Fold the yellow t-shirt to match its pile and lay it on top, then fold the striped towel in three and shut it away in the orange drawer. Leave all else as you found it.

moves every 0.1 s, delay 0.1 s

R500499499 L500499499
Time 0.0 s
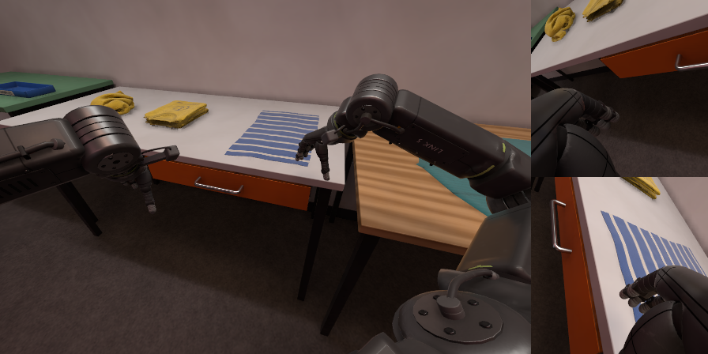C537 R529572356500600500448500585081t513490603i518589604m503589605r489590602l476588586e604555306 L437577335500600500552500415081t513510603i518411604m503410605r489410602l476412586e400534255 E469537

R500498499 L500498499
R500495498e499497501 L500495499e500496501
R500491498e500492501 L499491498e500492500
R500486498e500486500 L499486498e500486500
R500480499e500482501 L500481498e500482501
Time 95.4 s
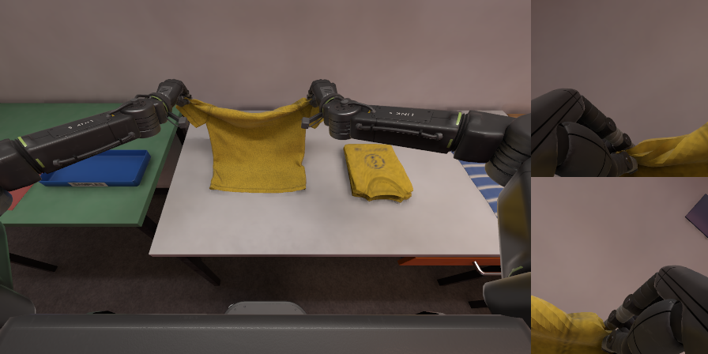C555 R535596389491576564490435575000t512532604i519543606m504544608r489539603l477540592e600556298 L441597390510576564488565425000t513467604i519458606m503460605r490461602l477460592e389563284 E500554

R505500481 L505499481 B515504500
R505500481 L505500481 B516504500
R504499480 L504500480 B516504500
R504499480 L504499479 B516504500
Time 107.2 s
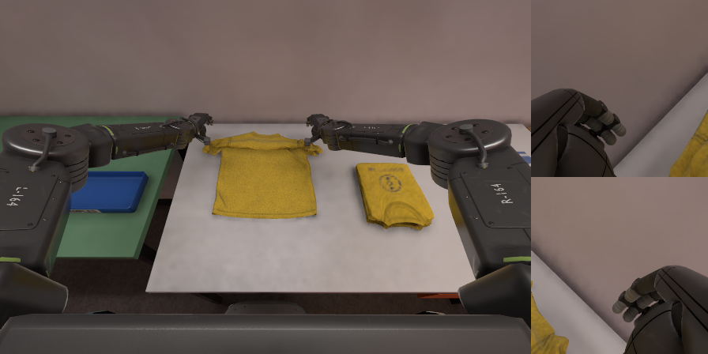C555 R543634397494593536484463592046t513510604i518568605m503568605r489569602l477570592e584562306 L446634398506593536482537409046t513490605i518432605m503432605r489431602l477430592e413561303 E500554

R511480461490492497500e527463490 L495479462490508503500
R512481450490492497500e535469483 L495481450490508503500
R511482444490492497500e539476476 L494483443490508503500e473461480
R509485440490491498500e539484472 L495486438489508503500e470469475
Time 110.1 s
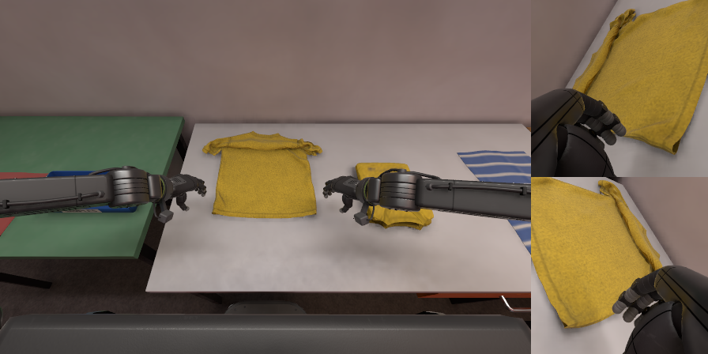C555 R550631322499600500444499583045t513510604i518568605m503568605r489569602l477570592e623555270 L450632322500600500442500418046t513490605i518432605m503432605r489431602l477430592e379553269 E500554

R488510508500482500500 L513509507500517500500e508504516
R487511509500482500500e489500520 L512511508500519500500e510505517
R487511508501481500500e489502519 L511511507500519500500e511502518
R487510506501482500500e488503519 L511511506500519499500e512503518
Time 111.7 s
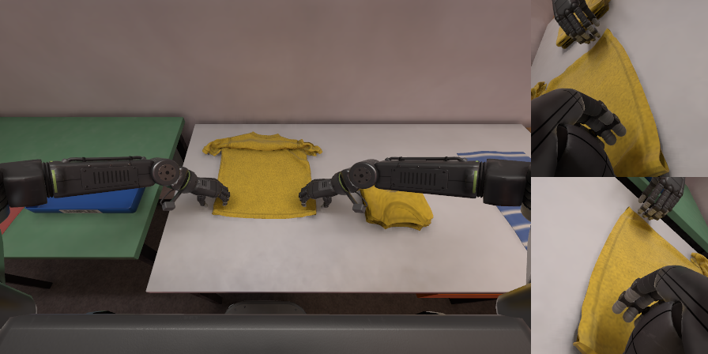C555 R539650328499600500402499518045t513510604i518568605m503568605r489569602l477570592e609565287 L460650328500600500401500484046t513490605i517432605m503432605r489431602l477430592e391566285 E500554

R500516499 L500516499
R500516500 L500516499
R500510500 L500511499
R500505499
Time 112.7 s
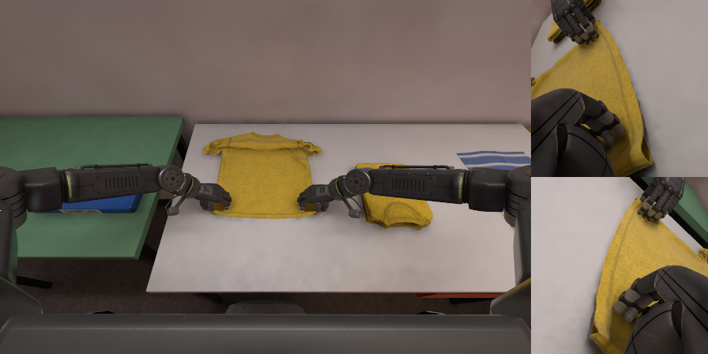C555 R539656329499600500402499518045t513511604i518568605m504568605r489568602l477570592e608569288 L460657329500600500401500484045t513490605i517432605m503432605r489432602l477430592e393569286 E500554

R497500499i500495500m500495500r500495500l500496500 L503501499i500505500r500505500
R496501499t500505500i500495500m500495500r500495500l500496500 L504501499t500495500i500505500m500505500r500505500l500503500
R496501499t500504500i500495500m500495500r500495500l500496500 L504501499t500496500i500505500m500505500r500505500l500503500
R497501499t500504500i500495500m500495500r500495500l500496500 Lt500496500i500505500m500504500r500505500l500503500
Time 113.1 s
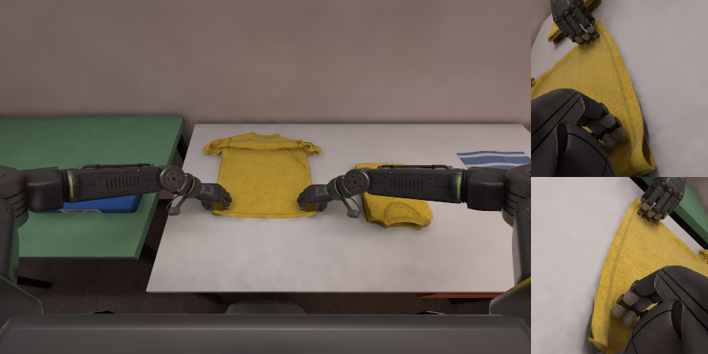C555 R538656329499600500402499518033t513516605i518561605m503562605r489562602l477565592e607569289 L461657329500600500401500484033t513484605i517438605m503438605r489438602l477434592e393570287 E500554

R498501499t500504500i500495500m500495500r500495500l500496500 L502501499t500495500i500505500m500505500r500505500l500503500
R498501499t500504500i500495500m500495500r500494500l500495500 L502501499t500495500i500505500m500504500r500505500l500503500
Rt500504500i500495500m500495500r500494500l500495500 Lt500495500i500505500m500504500r500505500l500504500
Rt499504500i500495500m500495500r500494500l500495500 Lt500495500i500505500m500504500r500505500
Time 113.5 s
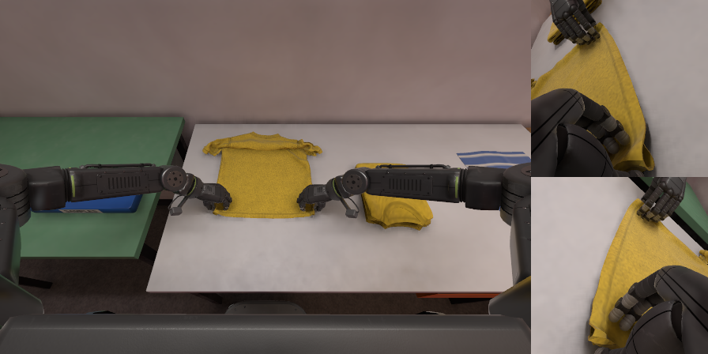C555 R537656329499600500402499518023t513521605i518556605m503556605r489555602l477559592e607569289 L462657329500600500401500484023t513479605i517443605m503443605r489444602l477438592e394570287 E500554

Rt499505500i500495500m500495500r500494500l500495500 Lt500495500i500505500m500504500r500505500l500504500
Rt500505500i500495500m500495500r500494500l500495500 Lt500495500i500505500m500504500r500505500l500505500
Rt500505500i500494500m500495500r500494500l500495500 Lt500495500i500506500m500505500r500505500l500505500
Rt500505500i500494500m500495500r500494500l500495500 Lt500495500i500506500r500505500l500506500
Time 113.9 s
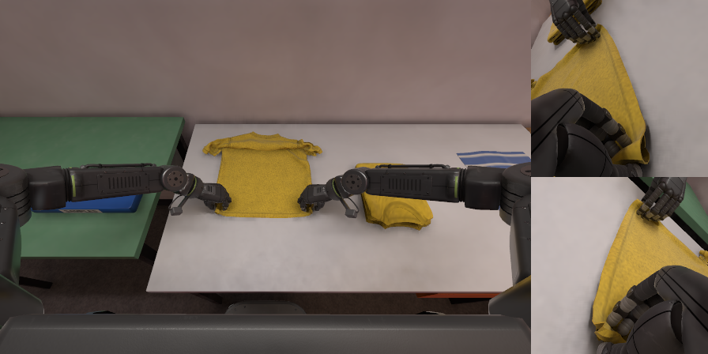C555 R537656329499600500402499518013t513526605i518551606m503551605r489548603l477553592e607569289 L462656329500600500401500485013t513473605i517447606m503448605r489450602l477444592e394570287 E500554

Rt500505500i500493500m500495500r500494500l500495500 Lt500495499i500507499m500505500r500505500l500506500
Rt500505500i500492499m500495500r500494500l500494500 Lt500494499i500508499m500505500r500505500l500506500
Rt500506500i500496499m500495500r500494499l500494500 Li500508499m500505500r500505500l500506500
Rt500506500i500498499m500494500l500494500 Li500502499m500505500r500505500l500506500
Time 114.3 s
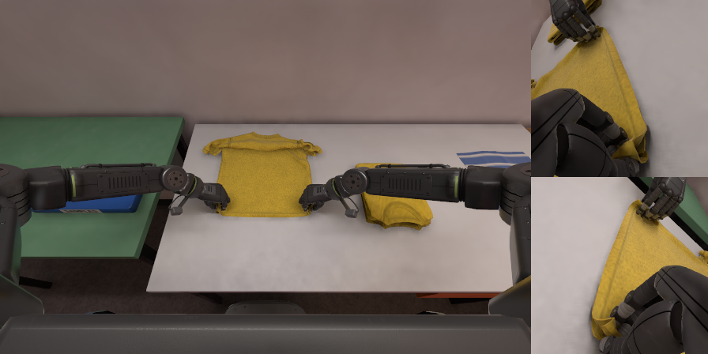C555 R536656329499600500402499518003t513531605i518547606m503546606r489540603l476546592e607569289 L462656329500600500401500485003t513468604i518452606m503453606r489456602l477451592e394570288 E500554

Rt500506500m500494500l500494500 Lt499496500m500506500r500505500l500506500
Rt500508499m500497499 Lt499495500m500506499r500504500l500506499
R501502499500500499500t500509499i500496499 Lt499495500m500501499l501505499
Rt502524490i499486495m501492496 Lt500493499
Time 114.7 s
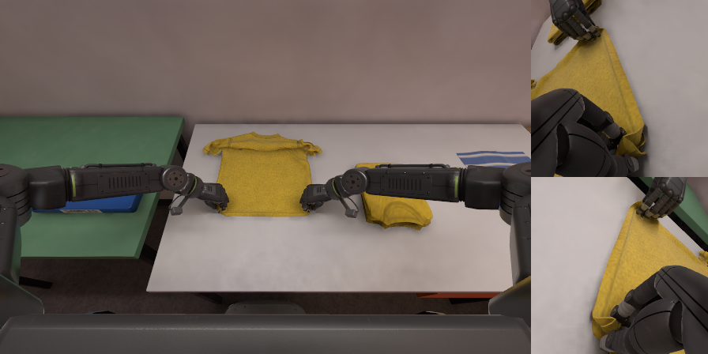C555 R537656329499600501402499518001t513533606i518548606m503545606r489538602l476540592e607569290 L462656329500600500401500485001t513467605i517451606m503455606r489461602l476459592e394570288 E500554

Rt505538476i498477489m501487493 Lt500492499i500501500m501502499r500499500
Rt508548465i497470484m502482490 Lt502479491i499511496m501508497l500499500
Lt505464478i499520491m501513494
Lt508453465i498528485m502518491r500501500l500501500
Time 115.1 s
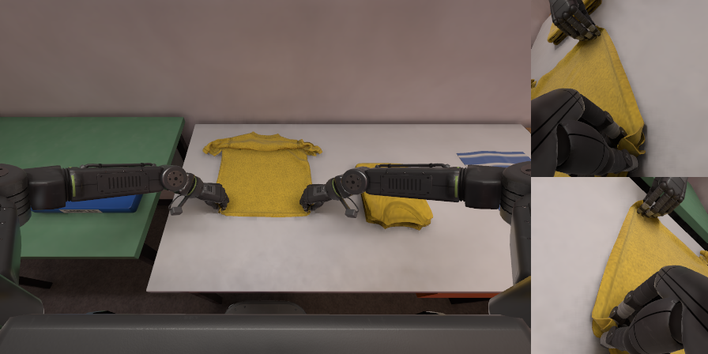C555 R537656329499600500402499518000t513536605i518546606m503544606r489538602l476540592e607569290 L462656329500600500401500485000t513465605i517451606m502455606r489461602l477459591e394570288 E500554

Rt507546466m501483491 Lt508454466
Rt507545467
R499500500 L500500499
L500500499
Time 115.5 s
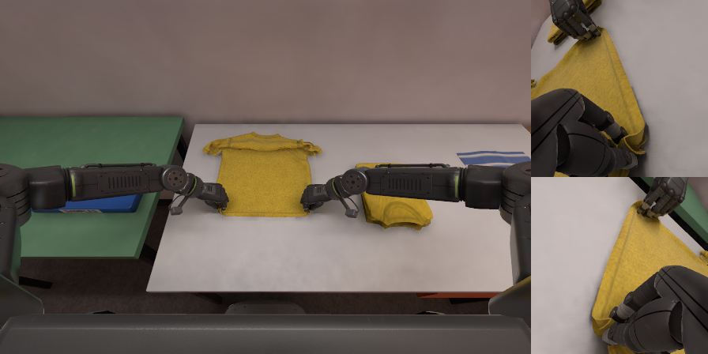C555 R537656329499600500402499518000t514538605i518547607m503542606r489538602l476540592e607569290 L462656329500600500401500485000t514464605i518451606m502456606r489462602l477461591e394569288 E500554

R500500499
hold
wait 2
R500496500 L500496499
R500492499 L499493499
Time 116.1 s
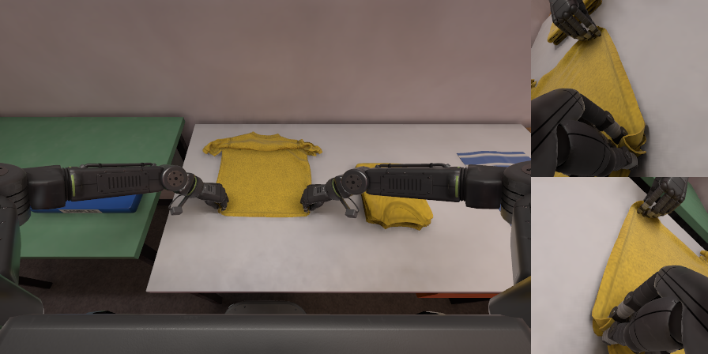C555 R537656329499600500402499518000t514538605i518548607m503542606r489538602l476540592e607568289 L462656329500600500401500485000t514464605i518451606m502456606r489462602l477461591e394569287 E500554

R500490499 L499491499
R501492498 L500492499
R500495497 L500494497
R500497495 L500497494
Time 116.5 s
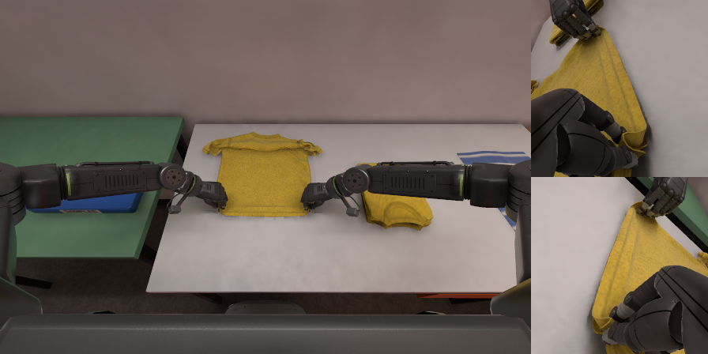C555 R537653328499600500402499518000t514538605i518548607m503542606r489538602l476540592e608567289 L462653328500600500401500484000t514463605i518451606m502457606r489462602l477461591e393568287 E500554

R500499491 L500499490
R500499486 L500500486
R500499480 L500499481
R500499475 L499499476
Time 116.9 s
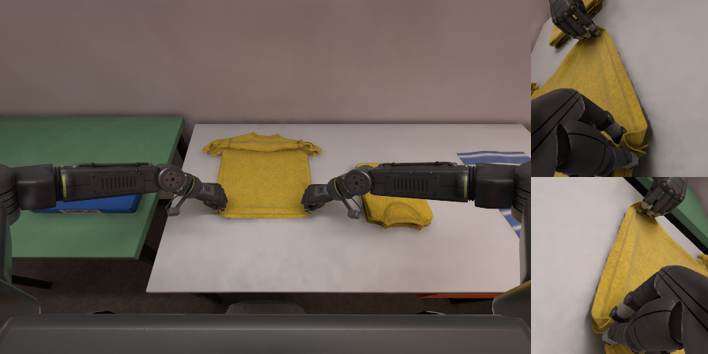C555 R537653325499600500402499518000t514538605i518548607m503542606r489538602l476540592e609566287 L462653325500600500401500484000t514463605i518451606m502457606r489462602l477461591e391567285 E500554

R500500470 L499499471e492492493
R500500467e510500488 L499500467
R500500463e511503485 L500500463
R499499460 L500500460e487503482
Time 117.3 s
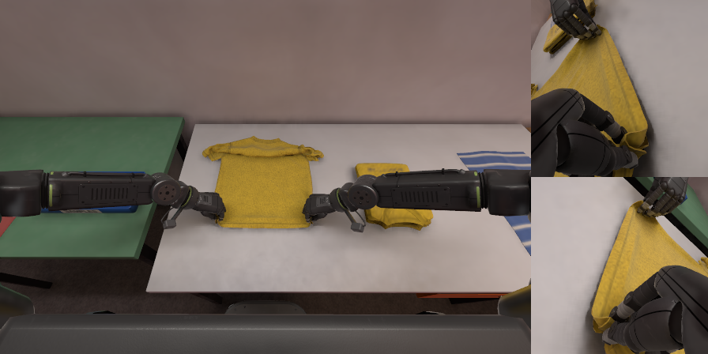C555 R537653315500600501402499518000t514538605i518548607m503542606r489538602l476540592e613565283 L462653315500600500401500484000t514463605i518451606m502457606r489462602l477461591e388564282 E500554

R498499457 L500500456
R498500457 L499500457
R499500469 L499499469
hold
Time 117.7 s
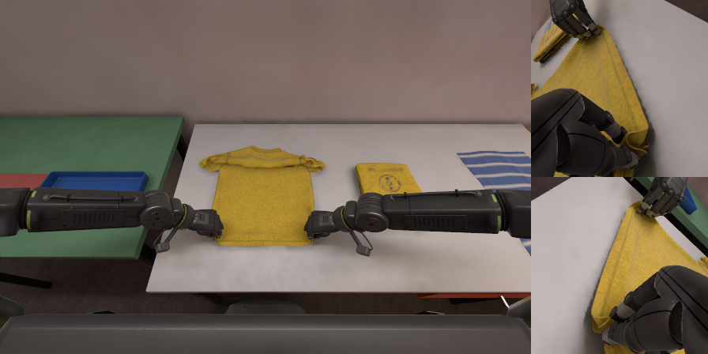C555 R536653301500600501402499518000t514538605i518548607m503542606r489538602l476540592e618568276 L461653301500600500401500484000t515463605i518451606m502457606r489462602l477461591e383566274 E500554

L501500495
hold
hold
hold
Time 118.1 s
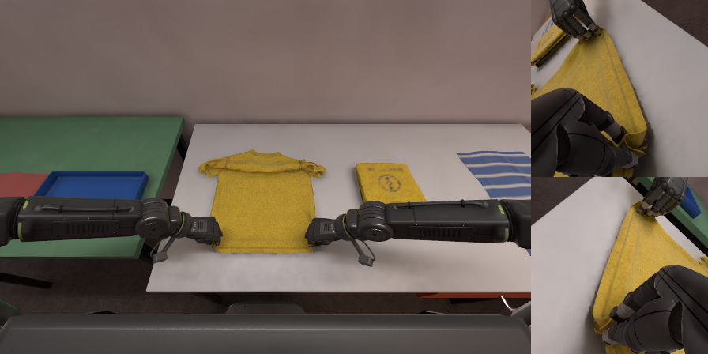C555 R537653299499600500402499518000t514538605i518548607m503542606r489538602l476540592e618568275 L462653299500600500401500484000t515463605i518451606m502457606r489462602l477461591e383566274 E500554

B499500500
B491500500
B476500500
B461500500
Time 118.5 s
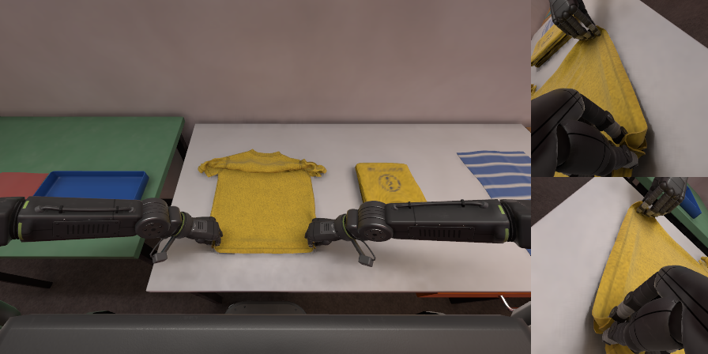C555 R537653298499600500402500518000t514538605i518548607m503542606r489538602l476540592e618568272 L462653298500600500401500484000t515463605i518451606m502457606r489462602l477461591e383566270 E500554

B451500500
B448500500
B451500500
R499501503 L500501503 B461500500
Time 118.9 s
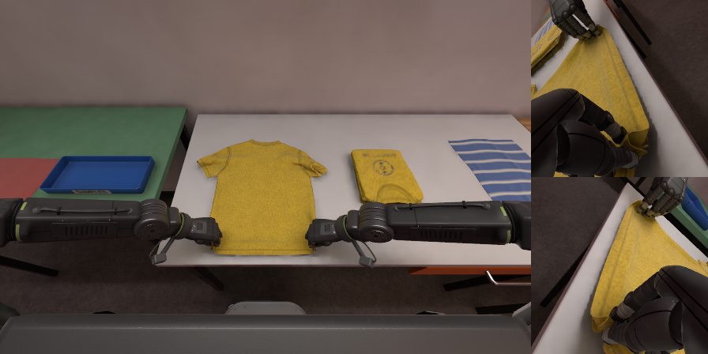C554 R537653299499600501402499518000t514538605i518548607m503542606r489538602l476540592e618568274 L462653299500600501401500484000t515463605i518451606m502457606r489462602l477461591e383566273 E500554

B477500500
hold
hold
hold
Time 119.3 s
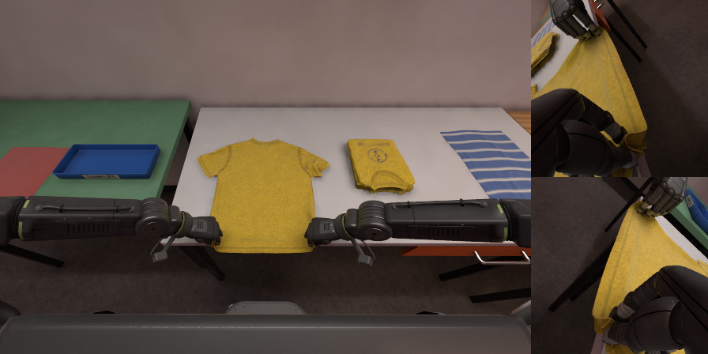C554 R536653300500600501402499518000t514538605i518548607m503542606r489538602l476540592e618568277 L461653300500600500401500484000t515463605i518451606m502457606r489462602l477461591e383566276 E500554

hold
hold
hold
hold
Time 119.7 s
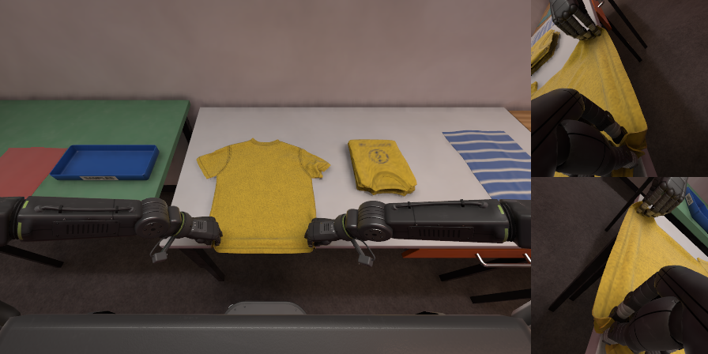C555 R536653299499600500402499518000t514538605i518548607m503542606r489538602l476540592e618568276 L461653299500600500401500484000t515463605i518451606m502457606r489462602l477461591e383566274 E500554

hold
R500500500
hold
L500499498
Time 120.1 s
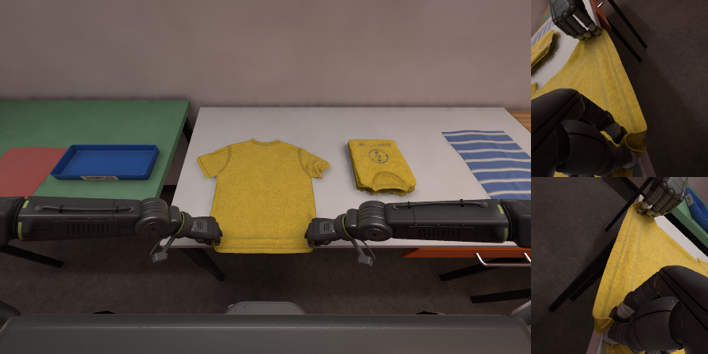C555 R536653299499600500402499518000t514538605i518548607m503542606r489538602l476540592e618568275 L461653299500600500401500484000t515463605i518451606m502457606r489462602l477461591e383566274 E500554

hold
R499496499 L501496499
R497491500 L503491499
R495487500 L505487500
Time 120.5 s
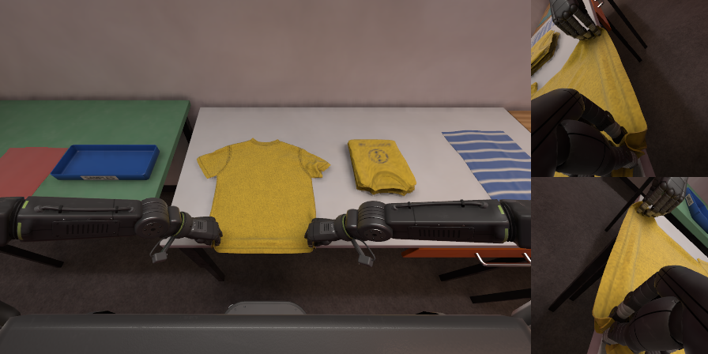C555 R536652299499600500402499518000t514538605i518548607m503542606r489538602l476540592e618567276 L462652299500600500401500484000t515463605i518451606m502457606r489462602l477461591e383566274 E500554

R494486499 L506486500
R493487499 L507487500
R492488500 L509488500
R490489501 L511489500500499500500
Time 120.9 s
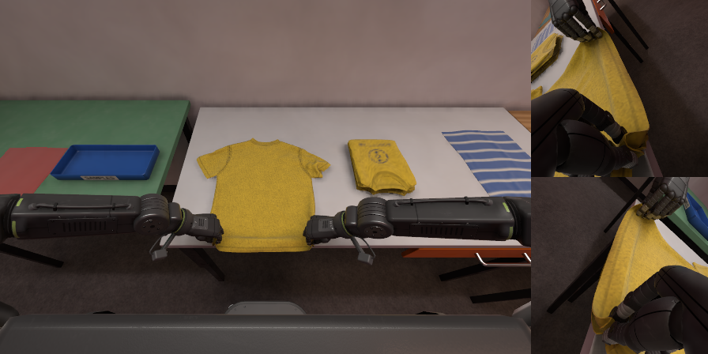C555 R534648299500600500402500518000t514538605i518548607m503542606r489538602l476540592e618566276 L464648299500600500401500484000t515463605i518451606m502457606r489462602l477461591e383564274 E500554

R488489502 L512489501
R486490502 L514490502
R483490503 L516490503
R482492503 L518492503
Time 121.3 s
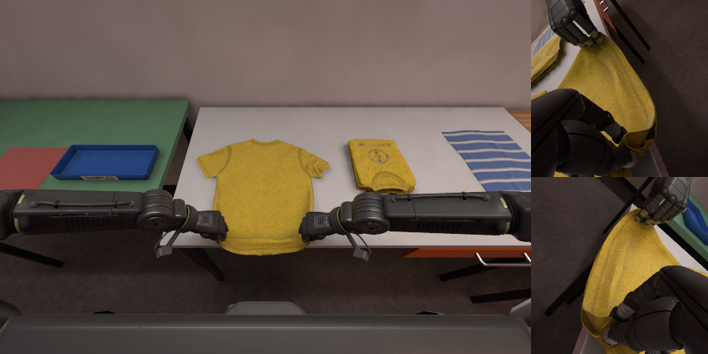C555 R530644300500600500402500518000t514538605i518548607m503542606r489538602l476540592e616567279 L468644300500600500401500484000t515463605i518451606m502457606r489462602l477461591e384565277 E500554

R482494503 L518494503
R483497503 L518497503
R483499503 L517500503
R483502503 L517503502
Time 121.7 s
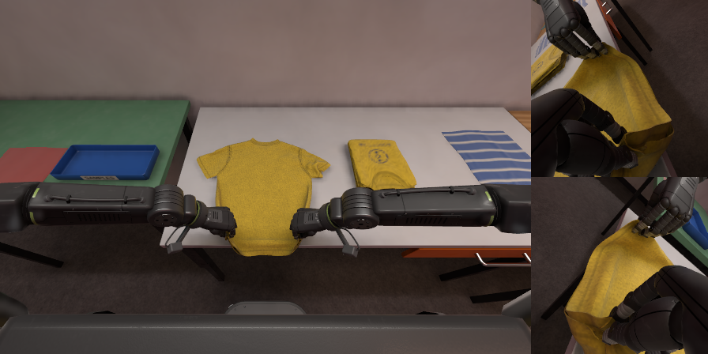C555 R523642301500600500402500518000t514538605i518548607m503542606r489538602l476540592e612569283 L474643301500600500401500484000t515463605i518451606m502457606r489462602l477461591e388567281 E500554

R484504503 L516504503
R485506503 L515506502
R486507503 L514507502
R488508502 L512509501
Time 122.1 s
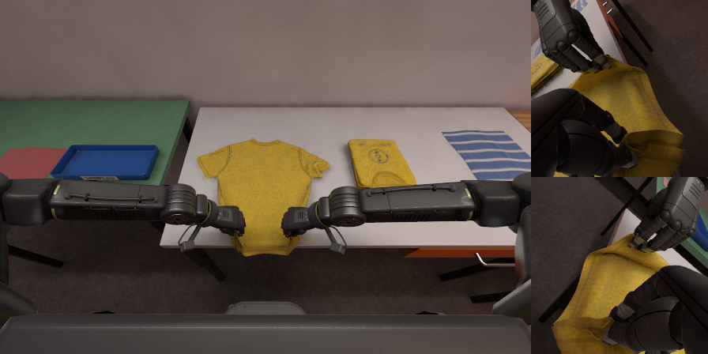C555 R518644303500600500402500518000t514538605i518548607m503542606r489538602l476540592e608572287 L480644303500600500401500484000t515463605i518451606m502457606r489462602l477461591e392570285 E500554

R490510501 L510510501
R492512501 L508512501
R493514500 L507513500
R495511500 L504511499
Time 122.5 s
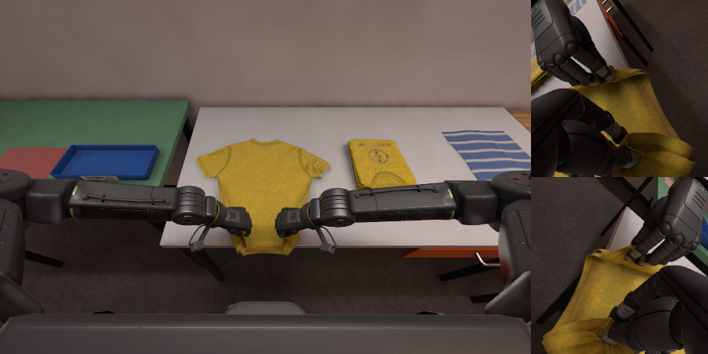C555 R514648304500600500402500518000t514538605i518548607m503542606r489538602l476540592e604575289 L484648303500600500401500484000t515463605i518451606m502457606r489462602l477461591e395573287 E500554

L502506499
R499502499
hold
hold
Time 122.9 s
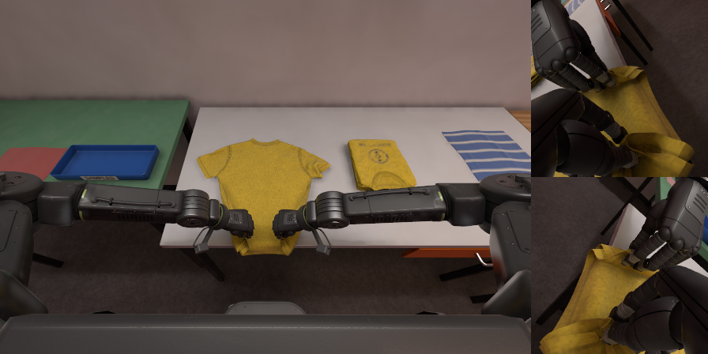C555 R513650304500600500402499518000t514538605i518548607m503542606r489538602l476540592e604577289 L484651303500600500401500484000t515463605i518451606m502457606r489462602l477461591e396575287 E500554

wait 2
Lt506456467
Rt504534479i497478489m501492495r500504501l499504500 Lt504466478i498521490m502508494r500496500l498495501
Rt501508494i499497497m500506498r499513501l498511501 Lt500491494i499505497m501495498r499490501l498487502
Rt499485500i499510499m500513500r499520501l500519500 Lt498515499i499492499m501485500r498478502l499481501
R500499499t498480500i498512499m499516500r500514500 Lt498519499i500489499m500486499r500485500l501483500
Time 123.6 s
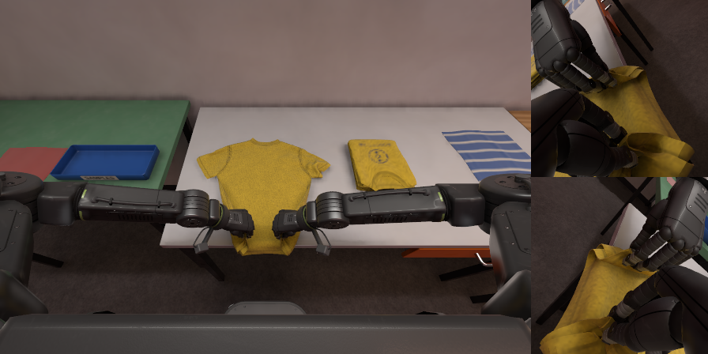C555 R513650304500600500402499518000t514538604i519550606m504545605r489546603l475547593e604577289 L484651303500600500401500484000t515463604i518450606m504453605r489455603l475453593e396575287 E500554

Rt498477500i498511498m500516500r501509499l501509499 Lt498521500i500488500m500486500r501492499
Rt499489500i499506499m500508500r501505499l501505499 Lt499510501i500494501m500494500r502496498l501495499
Rt500497500i500501500m500502500 Li500499500m500498500
Lt500499500m500501500
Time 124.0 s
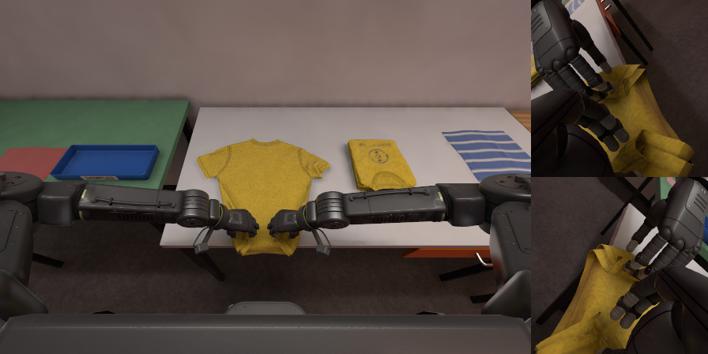C555 R513650304500600500402499518031t512517604i517561605m503561605r489559602l476560592e604577289 L484651303500600500401500484031t512483604i518439605m504439605r489442602l477439592e396575287 E500554

Lt500498500
Rt500501500m500499500
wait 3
R500494499 L500494499
R501488499 L500488499
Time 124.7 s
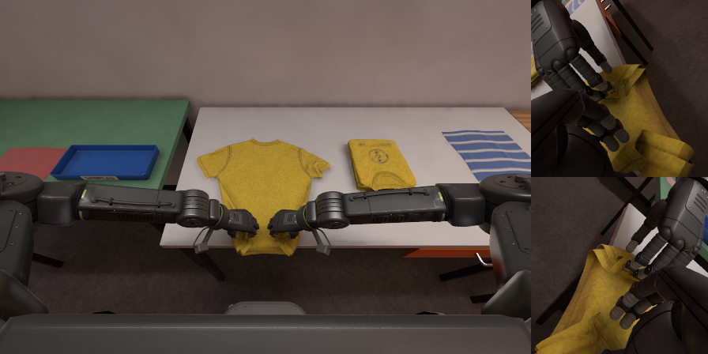C555 R513650304500600500402499518028t513519604i517560605m503560605r489560602l477561591e604577289 L484651303500600500401500484028t513481604i518440605m504440605r490440602l477438592e396574287 E500554

R501484500e502487504 L500484499
R501484500e502486504 L500483499e498487503
R501484500e503487503 L499484500
R502484500e503489501 L499484500
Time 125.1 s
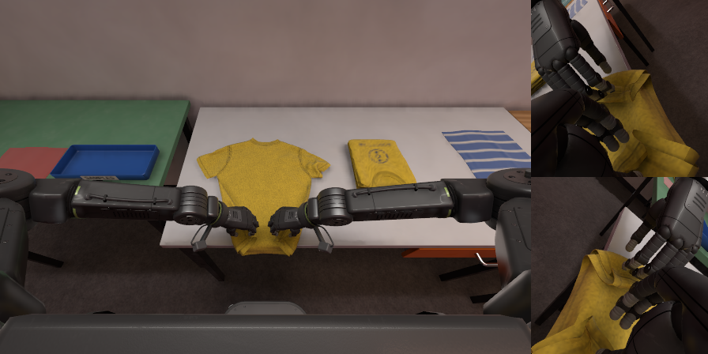C555 R514645304499600501402499518028t513519604i517560605m503560605r489560602l477561591e605572290 L484645304500600500401500483028t513481604i518440605m504440605r490440602l477438592e395571288 E500554

R502484500e502490501 L498485500
R503484501e503490500 L498484501
R505484505500502500500 L495484505500498500500
R509484510500504500500 L491484510500496500500
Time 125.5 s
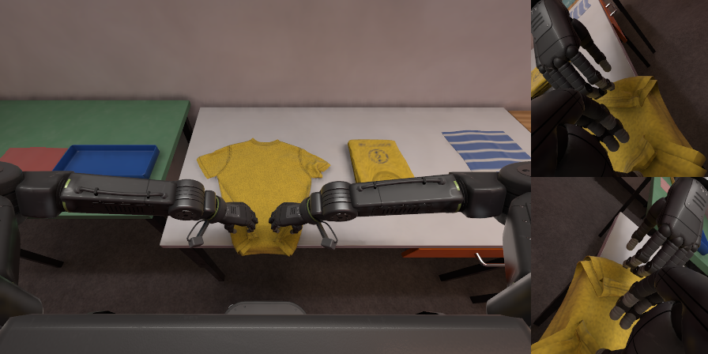C555 R515640305500600500402500518028t513519604i517560605m503560605r489560602l477561591e606569290 L483640304500600500401500483028t513481604i518440605m504440605r490440602l477438592e393567287 E500554

R515483517499506500500 L486483518500494500500
R522482525500506500500 L481482525500494500500
R527481532500506500500 L475481533500494500500
R531482538500507500500 L471482539500493500500
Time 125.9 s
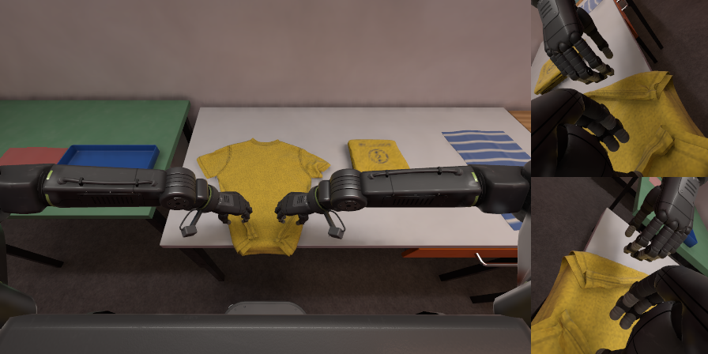C555 R520634311499600500403500525028t513519604i517560605m503560605r489560602l477561591e611563287 L478634311500600500403500477028t513481604i518440605m504440605r490440602l477438592e390562285 E500554

R533484542500507499500 L469483543500493500500
R535486544500507499500 L468485545500493500500
R534489544500506500500 L467489545500494500500
R532492542500506500500 L468492545501494500500
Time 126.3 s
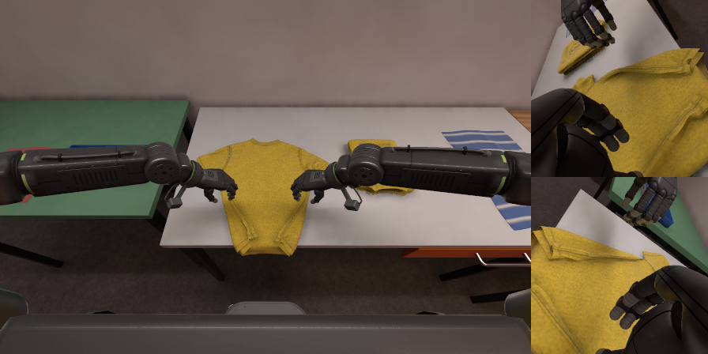C555 R532628327500600500405500533028t513519604i517560605m503560605r489560602l477561591e614558284 L467628327500600500405500469028t513481604i518440605m504440605r490440602l477438592e387558282 E500554

R530496540501507500500 L469496543501493500500
R529499539501508499500 L470498542501492500500e504501505
R528501539501508500500 L470501541500492501500e506502507
R527503540500508500500 L470502542500492501500e508503509
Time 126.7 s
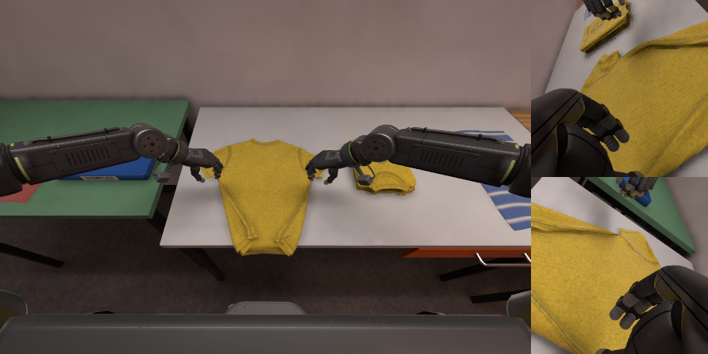C555 R542627341500600500409500540028t513519604i517560605m503560605r489560602l477561591e613559284 L456627342501600500408500461028t513481604i518440605m504440605r490440602l477438592e388558283 E500554

R527505540500508500500 L470505543500492501500e511506512
R527507541501509499500 L469508545501491500500e514509515
R527509542501509499500 L468510547501491500500
R525510540501508499500e482510518 L469511544501492501500
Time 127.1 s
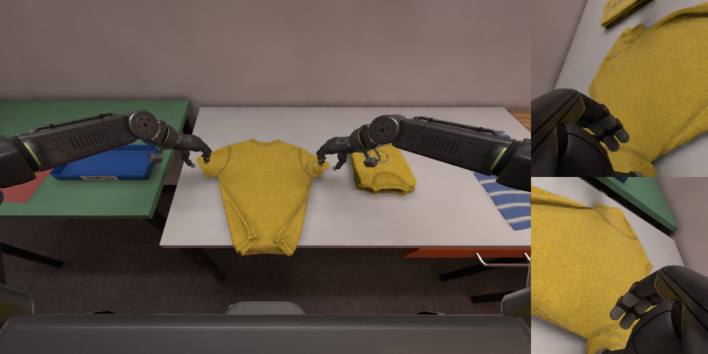C555 R552628356499600499413500549028t513519604i517560605m503560605r489560602l477561591e610561288 L445629358501600499412500452028t513481604i518440605m504440605r490440602l477438592e392561288 E500554

R517508528e486507512 L479508530501495501500
R508504513501503500500e492504507 L490504514
R502501502e497501503
hold
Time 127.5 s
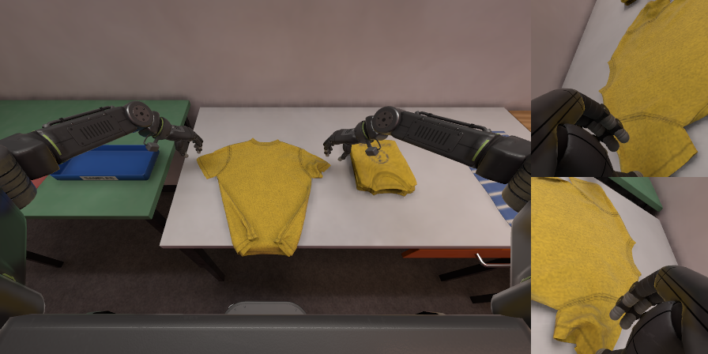C555 R558632365499600500416500554028t513519604i517560605m503560605r489560602l477561591e607563290 L438632368500600499415500447028t513481604i518440605m504440605r490440602l477438592e396564290 E500554

hold
hold
L500500500
hold
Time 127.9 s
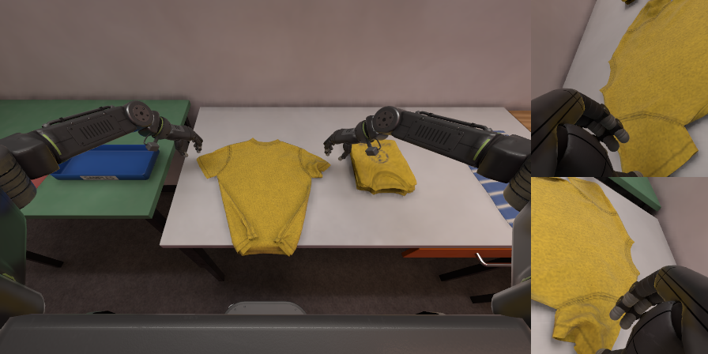C555 R558631366500600500416500555028t513519604i517560605m503560605r489560602l477561591e607563290 L438631368500600500415500447028t513481604i518440605m504440605r490440602l477438592e396564291 E500554

hold
R500499499
hold
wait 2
R500511508500502500500t500494500i500506500m500506500r500506500l500506500 L500511511t500506500i500494500m500494500r500493500l500494500
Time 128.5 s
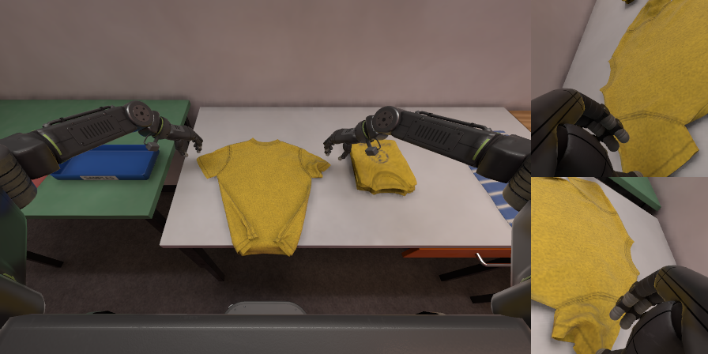C555 R558631366500600500416500555028t513519604i517560605m503560605r489560602l477561591e607563290 L438632368500600500415500447028t513481604i518440605m504440605r490440602l477438592e396564291 E500554

R501523517500504500500t500492500i500508500m500509500r500508500l500508500 L501523521500501500500t500509500i500492500m500492500r500491500l500492500
R501531522500505500500l500507500 L502532527500502500500
R501532522500505499500m500504500l500504500 L502532526500503500500
R500529516501505499500 L502529520501503500500
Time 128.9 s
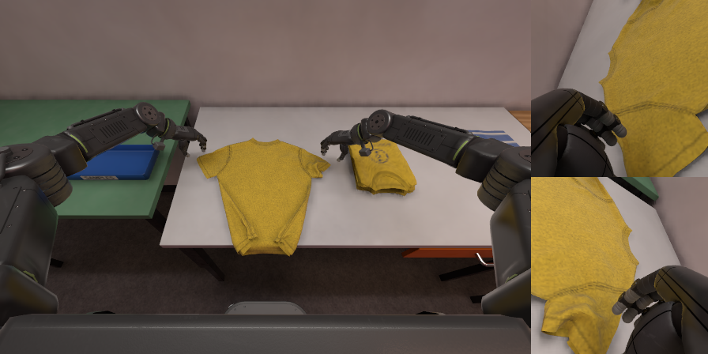C555 R558640372499600499419500559044t512511604i517568605m503568605r489568602l476569592e600569295 L438641376500600499414500449044t512489604i518433605m504432605r490432602l477431592e408572298 E500554

R500525510501505499500 L501526512501503501500
R500522505501504500500 L501523505
R499520501 L501520500e551515514
R499519500 L501514497e540511510
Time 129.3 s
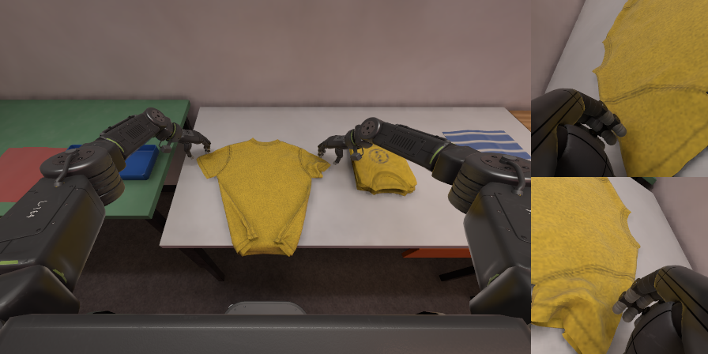C555 R558649376500600500422500563044t512511604i517568605m503568605r489568602l476570592e594575297 L438650380500600500413500451045t512490604i518432605m504432605r490431602l477430592e424579303 E500554

R499517499 L501507497e524505505
R500511498 L501503496
hold
hold
